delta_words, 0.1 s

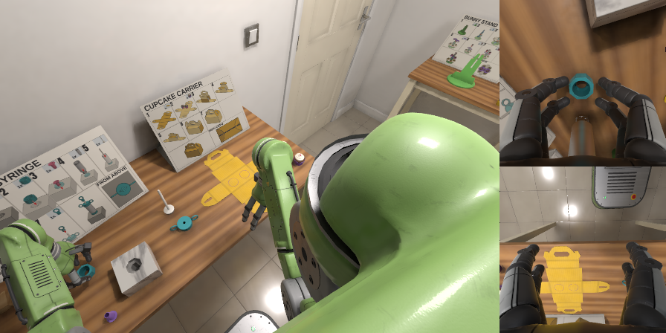R 53 670 358, 0 100 0, -74 0 -67, 126, tips 18 -74 147, 18 74 147, -18 74 147, -18 -74 147. L -523 780 201, 0 100 0, 34 0 -94, 43, tips 18 30 146, 18 -29 146, -18 -29 146, -18 29 146. Base. Camera 822, 0 79 62, 100 0 0

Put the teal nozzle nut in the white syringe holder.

R right 0 L right 1 down 13 ccw 2 open 8t500503501i500495501m500495501r500505501 B500500500
